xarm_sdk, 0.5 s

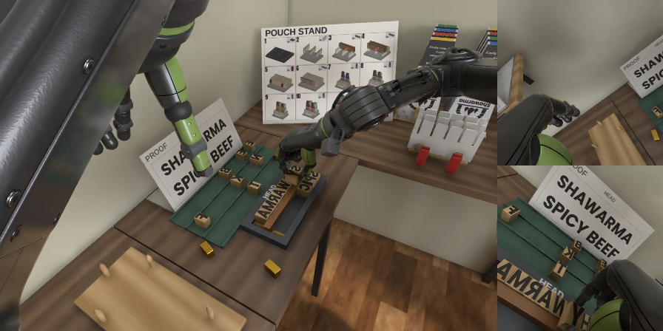R 438 -205 72, 8 0 -100, 100 0 8, 13, tips 15 27 124, 15 66 125, 7 44 63, -10 41 57, -22 41 51. L 448 116 353, 0 0 -100, -100 0 0, 96, tips 15 12 123, 21 -106 124, 4 -106 125, -13 -107 122, -28 -104 102. Base. Camera 240 256 514, 44 -63 -64, -85 -52 -7
right.set_servo_cartesian([437.8, -205.4, 71.8, 175.3, 0.1, 89.9])
right.set_gripper_position(119)
right.move_thumb(15.1, 26.5, 124.1)
right.move_index(15.1, 65.9, 125.1)
right.move_middle(6.6, 44.0, 63.0)
right.move_ring(-9.9, 41.4, 56.7)
right.move_little(-21.5, 41.2, 51.3)
left.set_servo_cartesian([447.7, 115.5, 352.6, 179.9, 0.1, -90.0])
left.set_gripper_position(850)
left.move_thumb(15.0, 12.0, 123.1)
left.move_index(21.1, -105.7, 124.2)
left.move_middle(4.0, -106.2, 125.3)
left.move_ring(-12.6, -106.9, 121.5)
left.move_little(-28.2, -104.4, 102.2)
base.move(0.0, 0.0, 0.0)

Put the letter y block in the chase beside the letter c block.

right.set_servo_cartesian([405.8, -182.9, 53.8, 175.6, 0.2, 89.9])
right.set_gripper_position(0)
right.move_thumb(16.3, 43.2, 119.4)
right.move_index(17.2, 50.6, 120.6)
right.move_middle(6.6, 44.8, 62.7)
right.move_ring(-10.3, 42.8, 55.9)
right.move_little(-21.1, 40.7, 51.8)
left.set_servo_cartesian([448.0, 115.6, 352.2, 179.9, 0.0, -90.0])
base.move(0.0, -0.1, 0.0)
